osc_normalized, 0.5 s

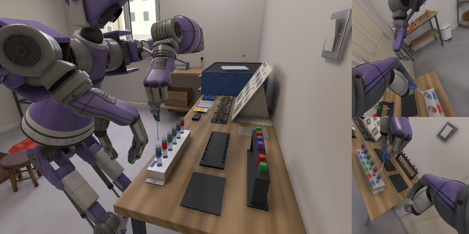R 376 -286 984, 0 0 -100, 87 50 0, 19, tips 15 30 125, 21 64 125, 4 64 125, -12 64 122. L 376 -121 1016, 0 0 -100, -18 98 0, 4, tips 15 -32 124, 16 -58 126, 6 -45 63, -10 -42 56. Base. Camera 588 -564 1190, -31 88 -37, 95 32 -2

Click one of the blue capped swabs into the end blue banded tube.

[0.000, 0.000, 0.000, 0.000, 0.000, 0.000, 0.59, 0.000, 0.000, 0.000, 0.000, 0.000, 0.000, 0.000, 0.000, 0.000, 0.000, 0.000, 0.000, -0.001, -0.002, -0.073, -0.003, -0.014, 0.000, 1.00, 0.000, 0.000, 0.000, 0.000, 0.000, 0.000, 0.000, 0.000, 0.000, 0.000, 0.000, 0.000, 0.000, 0.000, 0.000]
